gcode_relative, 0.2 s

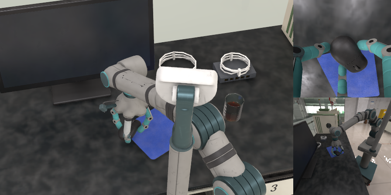R 271 558 926, -13 -2 -99, 91 39 -13, 66, tips 0 -41 178, 43 24 179, -33 20 178. Camera -666 -102 2312, 58 37 -73, 53 -85 0

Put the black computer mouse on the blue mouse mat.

G91 G1 X42.2 Y-26.1 Z-4.4 A0.0 B0.0 C0.0 S51.3
M100 (index) -0.5 -1.1 -1.0
M100 (middle) -1.1 1.5 -0.7
